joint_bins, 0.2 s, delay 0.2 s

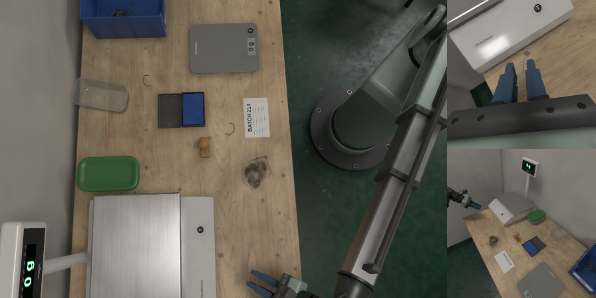R joints -102 99 170 237 -53 -90 -101, 30 933 108, 77 26 -59, 32 -95 1, 18. Camera 185 893 1035, 14 -16 -98, -73 -68 1

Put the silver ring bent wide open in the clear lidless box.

126 124 127 127 127 130 131 50
